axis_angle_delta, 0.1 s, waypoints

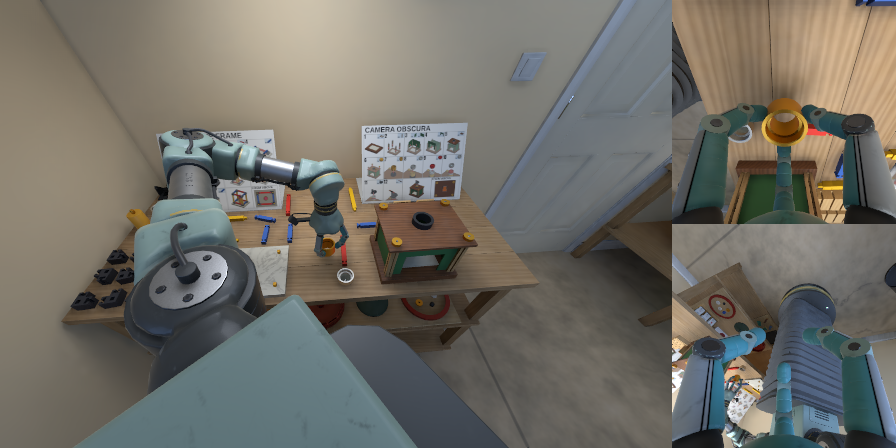R 336 -427 322, 0 29 -96, -100 0 0, 49, tips 0 -33 147, 28 16 147, -28 16 146. L 338 417 74, 0 0 -100, 8 100 0, 43, tips 0 31 146, 26 -15 146, -24 -14 146. Base. Head 50 45. Camera 76 62 607, 45 54 -71, 77 -64 0

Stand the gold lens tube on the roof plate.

right position: 0.0 0.0 0.0; rotation: 1.00 -0.02 -0.03 0.1; gripper: 4.9; thumb: 0.0 0.1 0.0; index: 0.0 0.0 0.0; middle: 0.0 0.0 0.0
left position: 3.1 -1.9 6.7; rotation: 0.30 -0.52 -0.80 0.3; gripper: 2.9; thumb: 0.0 -1.2 -0.4; index: -1.5 0.9 -0.7; middle: 1.6 0.9 -0.7
base: 0.0 0.0 0.0
head: -0.8 0.3
